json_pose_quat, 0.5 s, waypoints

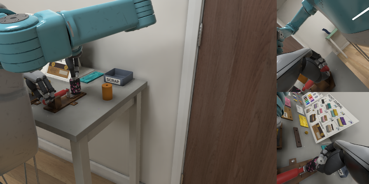R 458 2 890, 0 -1 -100, 80 60 0, 20, tips 15 29 124, 24 64 125, 6 64 125. L 305 5 850, 0 -40 -92, 1 92 -40, 17, tips 16 -31 124, 24 -63 125, 7 -63 125. Base. Camera -216 -665 1277, 78 43 -45, 49 -87 1
{"right": {"position": [0.458, 0.002, 0.890], "rotation": [0.002, 0.446, 0.895, -0.003], "gripper": 0.020, "thumb": [0.015, 0.029, 0.124], "index": [0.024, 0.064, 0.125], "middle": [0.006, 0.064, 0.125]}, "left": {"position": [0.305, 0.005, 0.850], "rotation": [0.000, 0.004, 0.979, -0.202], "gripper": 0.017, "thumb": [0.016, -0.031, 0.124], "index": [0.024, -0.063, 0.125], "middle": [0.007, -0.063, 0.125]}, "base": [0.000, 0.000, 0.000]}

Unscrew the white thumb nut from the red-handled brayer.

{"right": {"rotation": [0.000, 0.117, 0.993, 0.000], "gripper": 0.005, "thumb": [0.016, 0.043, 0.120], "index": [0.023, 0.055, 0.123], "middle": [0.006, 0.060, 0.123]}, "left": {"position": [0.305, 0.006, 0.850], "rotation": [0.000, 0.005, 0.979, -0.202], "gripper": 0.002, "thumb": [0.017, -0.044, 0.120], "index": [0.022, -0.053, 0.122], "middle": [0.006, -0.059, 0.123]}}
